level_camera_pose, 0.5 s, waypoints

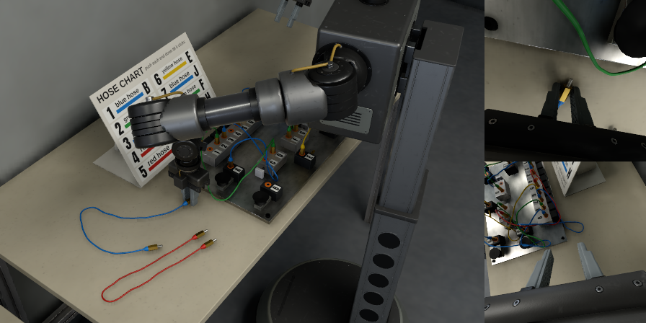R 150 988 1795, -38 82 -44, -75 0 66, 40. L -131 1220 1198, 0 100 0, 79 0 -61, 18. Base. Camera 1232, 1 67 74, 100 -1 0
R538747699462582456425500566040 L467805550500600500579500439018 B500500500

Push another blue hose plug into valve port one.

L467804549521594527580500439018
